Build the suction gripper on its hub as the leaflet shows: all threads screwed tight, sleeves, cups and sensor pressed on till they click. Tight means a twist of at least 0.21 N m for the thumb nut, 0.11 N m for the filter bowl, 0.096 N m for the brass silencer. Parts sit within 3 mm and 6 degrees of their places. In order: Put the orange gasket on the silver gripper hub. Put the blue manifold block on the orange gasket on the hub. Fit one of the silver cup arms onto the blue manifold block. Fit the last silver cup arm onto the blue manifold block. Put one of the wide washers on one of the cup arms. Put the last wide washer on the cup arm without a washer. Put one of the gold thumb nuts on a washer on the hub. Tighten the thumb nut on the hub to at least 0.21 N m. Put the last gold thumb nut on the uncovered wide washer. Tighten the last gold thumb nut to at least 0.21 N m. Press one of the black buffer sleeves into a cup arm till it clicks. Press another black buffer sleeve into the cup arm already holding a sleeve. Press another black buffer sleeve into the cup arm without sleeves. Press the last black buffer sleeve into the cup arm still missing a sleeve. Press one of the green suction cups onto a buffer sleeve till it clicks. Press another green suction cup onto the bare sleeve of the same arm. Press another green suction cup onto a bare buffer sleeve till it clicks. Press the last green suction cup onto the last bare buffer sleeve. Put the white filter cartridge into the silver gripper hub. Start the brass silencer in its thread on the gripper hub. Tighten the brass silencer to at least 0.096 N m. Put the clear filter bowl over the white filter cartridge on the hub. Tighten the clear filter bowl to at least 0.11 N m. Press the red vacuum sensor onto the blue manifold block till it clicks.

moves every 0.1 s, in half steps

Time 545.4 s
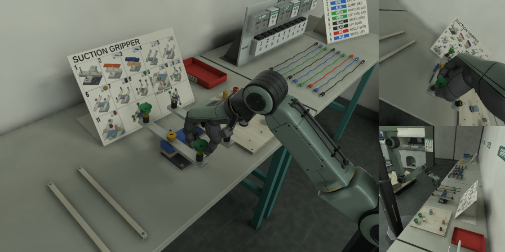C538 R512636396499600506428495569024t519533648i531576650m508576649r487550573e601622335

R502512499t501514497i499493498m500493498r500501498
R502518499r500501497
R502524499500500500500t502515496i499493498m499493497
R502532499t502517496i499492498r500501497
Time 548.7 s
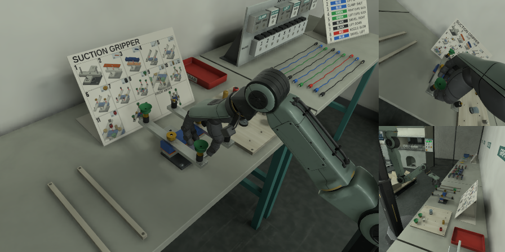C538 R513634396498600506426494567044t520524648i531588650m508587649r487550572e601622336

R534462534t500501500i500499500m500501500r500499506
R556468558t500499500i500502500m500501500r500499506
R570480571i500504500m500502500
R576492575
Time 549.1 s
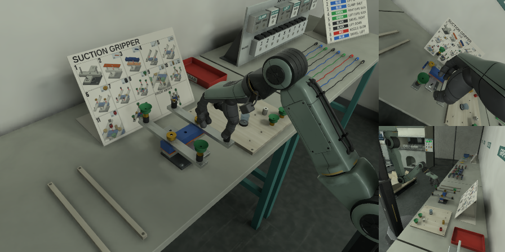C538 R523627407498600506426494567047t520523648i531589650m508590649r487549579e600622339

R577504577r500500501
R575510576502502499500
R575514576
R576516578
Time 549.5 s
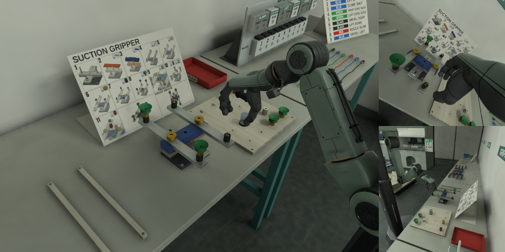C538 R538628422497600506427494568049t520522648i531590650m508590649r487549579e602622342

R575520576
R574524574500502500500
R574526574
R574530574502502499500
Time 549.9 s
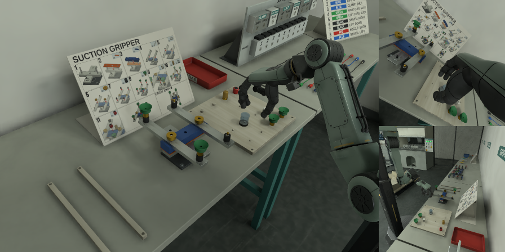C538 R557634441497600505427494568049t520522648i531590650m508590649r487549579e603621349

R573532572
R572538570501502497500
R570544571
R565548567502502499500
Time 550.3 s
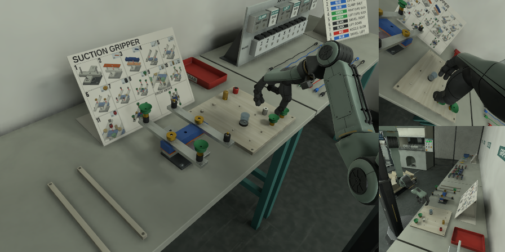C538 R573642457497600505427494569049t520522648i531590650m508590649r487549579e606619358

R555554557
R543556543
R524546523
R509530509
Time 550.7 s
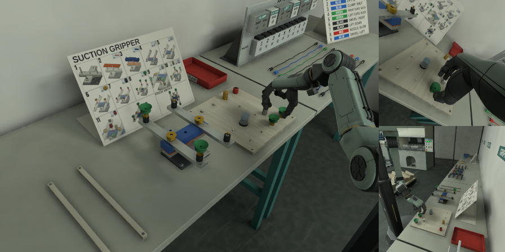C538 R583653467497600505428494569049t520522648i531590650m508590649r487549579e608617363

R501516502
R499508498
hold
hold
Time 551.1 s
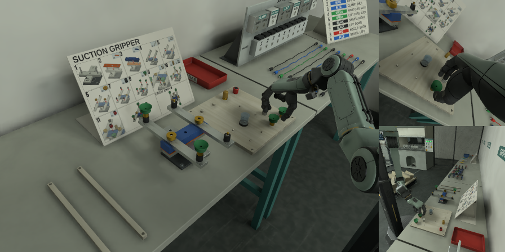C538 R583656467498600506428494569049t520522648i531590650m508590649r487549579e608618362

R500500500
hold
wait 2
R500512500
R500524500t500501500i500498500m500499500
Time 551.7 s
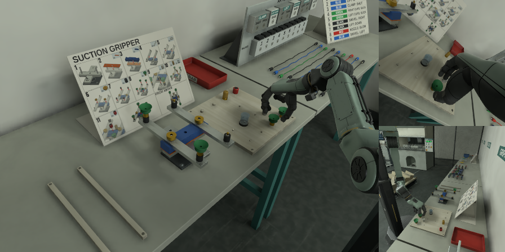C538 R583658467498600506428494569049t520522648i531590650m508590649r487549579e608618362

R500530500t500505500i500495500m500496500
R500526500t500508500i500491500m500492500
R500516500t500511501i500490500m500490501
Rt500510501i500495500m500489501
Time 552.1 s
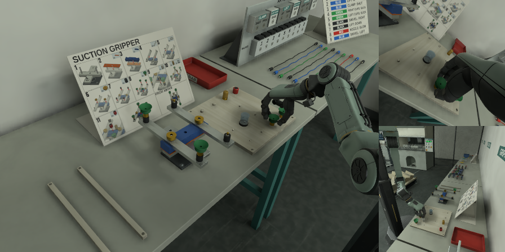C538 R583662467498600506428494569031t520531649i531580650m508581650r487549579e608618361

R499500498500502500500t500503500i500495500m500496500
Ri500496500m500496500
Rt500504498i500497499m500499499r500500499
Ri500499499r500500497
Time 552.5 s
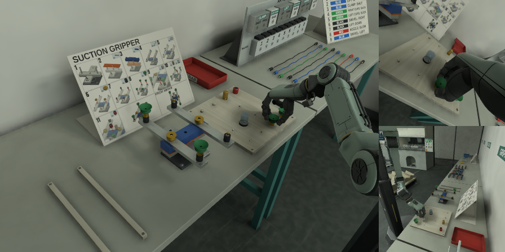C538 R583662467498600506429494570026t519533648i531578650m508577650r487549579e608618361

R500498500t501506499m500499499r500500496
R498482501i500498500
R491462500r500501497
R470446498
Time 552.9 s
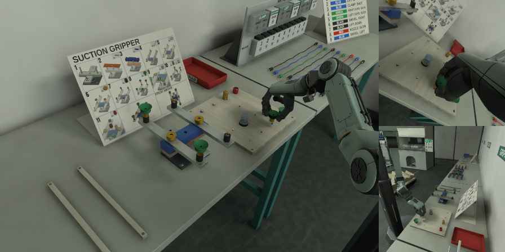C538 R581657467498600506429494570025t520534648i531578650m508577649r487549575e608618361

R445440495499500498500
R424442493498500496500
R412450493496500497500
R405456492496498497500r500500499
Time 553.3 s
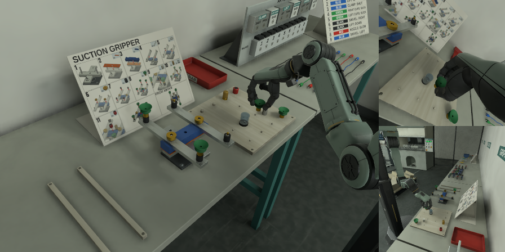C538 R564645466500600505429497570024t520534648i531578650m508577649r487550574e603617365

R400460492496498497500i499497499m500498499
R400466492496500497500
R400470492r500500499
R400474490497500499500
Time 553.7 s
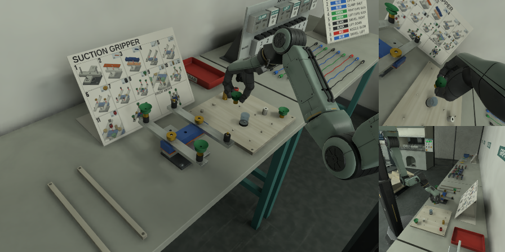C538 R542638464502600502428500570024t520534648i531578650m508577649r487550573e594614370

R400474490496500497500
R398476491
R398478491497500499500
R398482491496498497500
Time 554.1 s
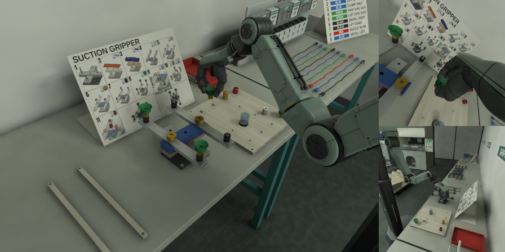C538 R519633462505600499428504570024t520534648i530578650m508576649r487550572e583609375

R398482491
R401486489499500498500
R409490492
R424496493500500500500
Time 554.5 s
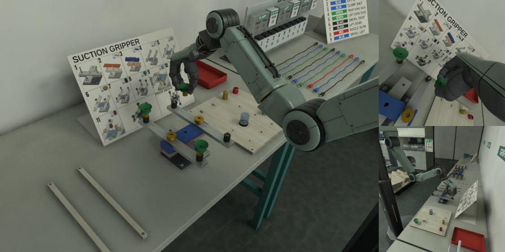C538 R498630460507600498428506570024t520534648i530577650m508576649r487550572e570602380

R443500494
R464504497
R480506497
R495510498
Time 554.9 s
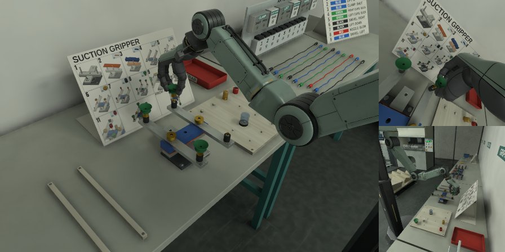C538 R491631459507600498428506569024t520534648i531578650m508576649r487550572e565599381

R500510500
R500506500
R500504500t500503499m500499500
hold
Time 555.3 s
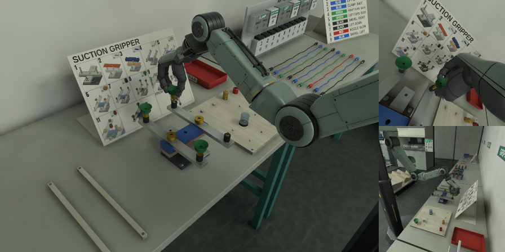C538 R491633459506600498428506569025t520533648i531578650m508577649r487550572e566599380

hold
hold
R503504496
R504508495
R503506496
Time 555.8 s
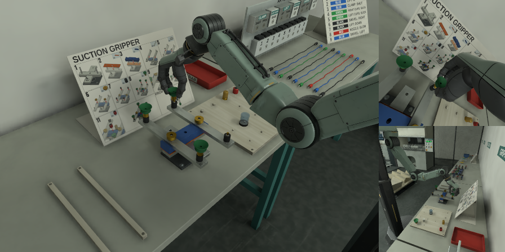C538 R491634459506600498428506569025t520533648i531578650m508576649r487550572e566600380

R502504499
R502504499
R503502496
R504502495505500504500
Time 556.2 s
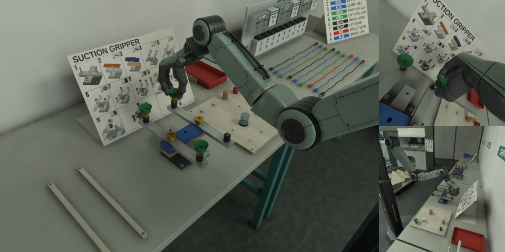C538 R492635458506600498428506569025t520533648i531578650m508576649r487550572e567601379

R505502493509500509500
R506502494510500510500
R504502495510500510500
hold
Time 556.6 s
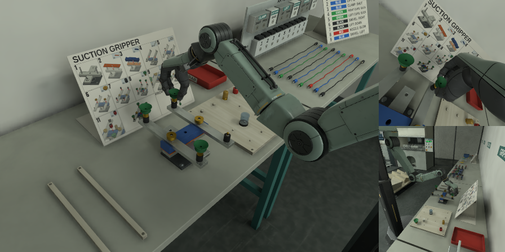C538 R492635458499600506428495570025t520534648i531578650m508577649r487550572e571605374

R502502499501500502500
hold
hold
R500502500t500505500r500500501
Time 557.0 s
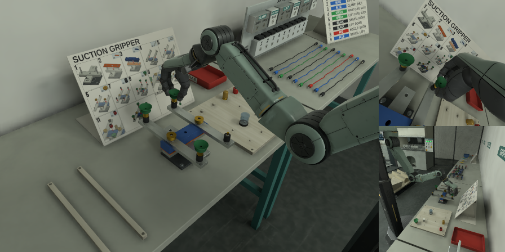C538 R492635458498600506428494569025t520534648i531578650m508577649r487550572e572606374

R500506500t500509499i499495499m500496499r500501500
R500512500t501514497i499492498m500494498r500501498
R502518499r500501497
R502526499500500500500t502516496i499491498m500494498r500501497
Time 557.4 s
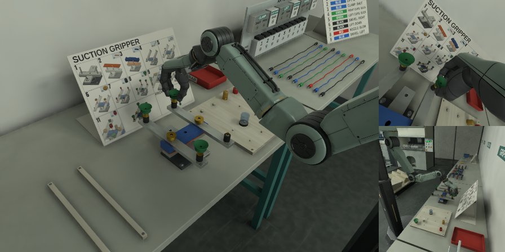C538 R492636458497600507428494569023t519535649i531578650m508576649r487551571e572606374

R502534499t502517495i499490497m500493497r500501497
Rt502520494m500492497
hold
R499522498
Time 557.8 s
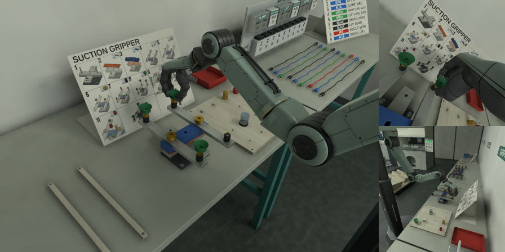C538 R492637458497600508428492569022t519535648i531577650m508576648r487552568e572606373

R499512498
R499504498
R500498500
R502496499
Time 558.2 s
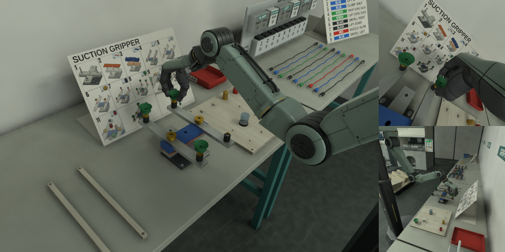C538 R492636458498600506428494570022t519535648i531577650m508576649r487552568e572606374

hold
hold
Rt501514496i499493498m499494498
R499496498500498500500t500505499i499497499m500498499
Rt500499500i500501500m500501500
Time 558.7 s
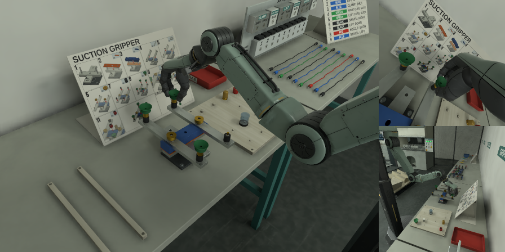C538 R492636458498600506428494569023t519535648i531578650m508577649r487552568e572606374

R500496500500498500500
Rt500499500i500501500m500501500
R500498500500498500500i500501500m500501500
Rt500497500i500503500m500503500
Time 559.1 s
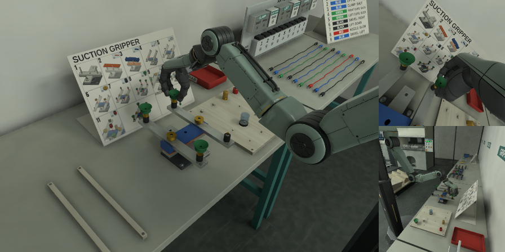C538 R492636458498600506427494568027t519533649i531580650m508579649r487552568e572606374

R502494499500498500500t500493500i500507500m500508500r500499503
R504480500t500490500i500509500m500512500r500498507
R514466501t500499500i499500500m500505500r500497507
R542460507t500499500i499500500m500503500r500499506
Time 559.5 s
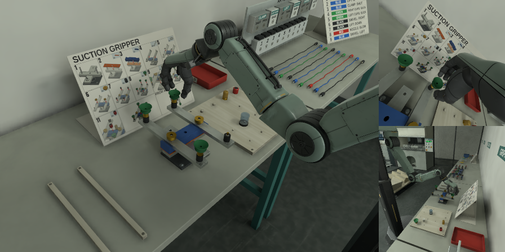C538 R495631458498600506426494567041t519527649i531586650m508588649r487549575e572605375

R571464514t500497500i499502500m500502500r500499505
R591476522t500495500i500505500
R600490521
R603502522r500500501
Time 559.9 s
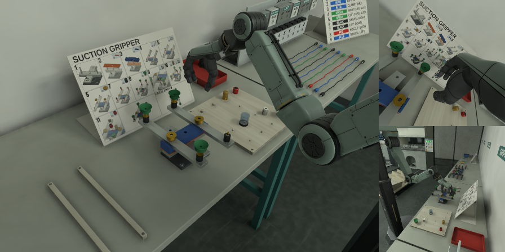C538 R515626463497600507426493567048t519523649i531590650m508590650r487548579e580608376

R602508520499502498500r500500501
R602510520
R602514520
R601516523
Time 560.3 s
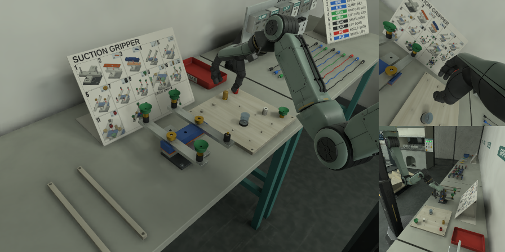C538 R534628467498600507427494568049t519522649i531590650m508590650r487548580e590611374

R598518522
R597522521500502500500
R597524521
R597528521
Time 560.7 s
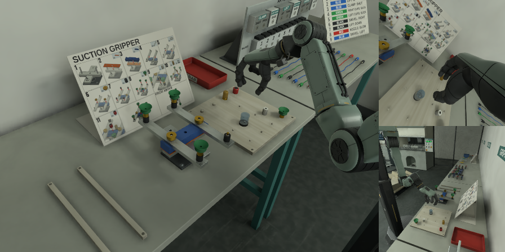C538 R556633471497600507427493569049t519522649i531590650m508590650r487548580e599613374

R597530521
R595534522499502498500
R593536521
R590542520
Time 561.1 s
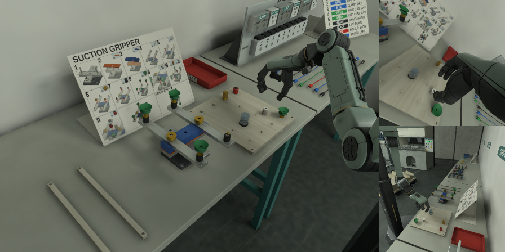C538 R577640476497600506428494569049t519522649i531590650m508591650r487548580e606613374

R587548519
R573552513
R553552510
R531544506
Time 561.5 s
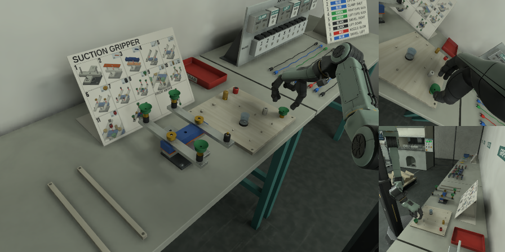C538 R594653480498600506428494569049t519522649i531590650m508590650r487548580e612613375

R513528502
R502514499
R499506498
R500502500
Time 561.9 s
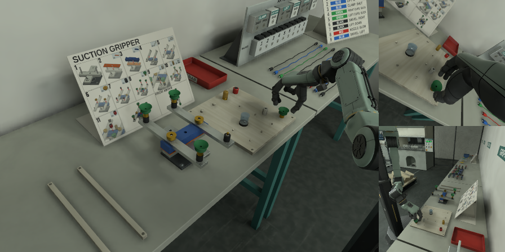C538 R595656480498600506428494569049t519522649i531590650m508590650r487548580e612613374

R500502500
hold
hold
hold
R500510500
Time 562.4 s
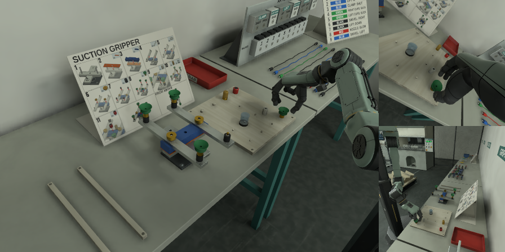C538 R595656480498600506428494569049t519522649i531590650m508590650r487548580e612613374

R500524500t500502500i500498500m500499500
R500530500t500505500i500495500m500495500
R500526500t500508500i500492500m500492500
R500514500501502502500t500510500i500490500m500490500
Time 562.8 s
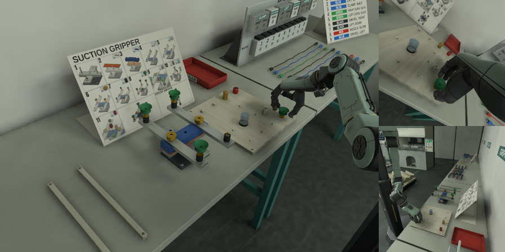C538 R595661480498600506428494569043t519525649i531587650m508588650r487548580e612613374

R500506500t500506500i500497500
Ri500498500m500499500r500500499
Rt500502499i500499499m500500499r500500497
Rt500503499i500497499m500499499r500500496
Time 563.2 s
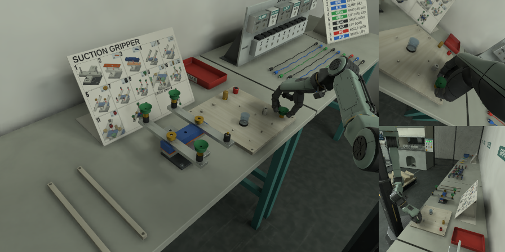C538 R595662480497600506429493570029t519532648i531580650m508581649r487548579e612613373

Rm500498500
R500496500r500500497
R499482498r500501497
R494466494
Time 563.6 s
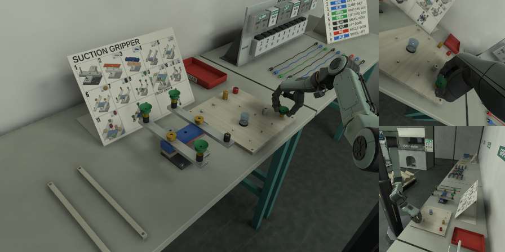C538 R595661480497600507429493570027t519533648i531579649m508579649r487549574e612613373

R481450481499500498500r500501498
R463440465
R447442451496500497500
R438450440i500498500
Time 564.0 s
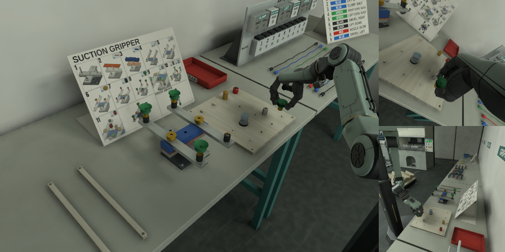C538 R588649473499600506429495570026t519534648i531579649m508579649r487550572e609615369

R434458436496500497500
R431464435495500496500t501502500
R430468433494498497500
R429470431495498498500m500499500
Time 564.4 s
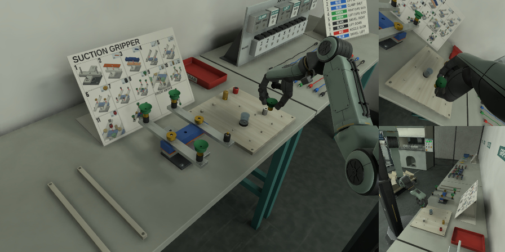C538 R573640458502600504429499570026t520534648i531578649m508579649r487550572e605618360

R428472434496500497500t500503500i499498500
R427476432496500497500
R429478431495498498500
R429480431495500498500t500503499i500497499m500498499
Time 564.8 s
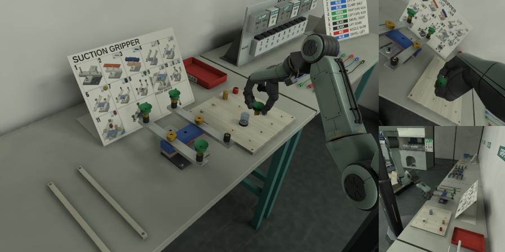C538 R557635443504600501428502570025t519534649i530578650m508579650r487550572e601620353

R427480432496500497500
R427484432496498497500m500498500
R431488435496498497500t501504499i500498500m500499500
R438490440
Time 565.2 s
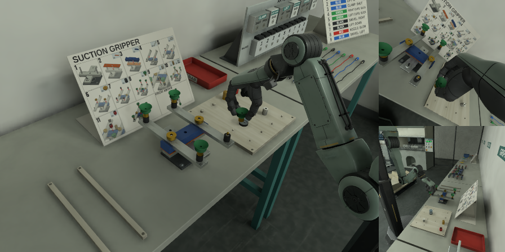C538 R542631428506600499428505570024t519534648i531577649m508578649r487550572e598620349

R449494452
R462500463498500501500
R475504475
R486508487498500501500
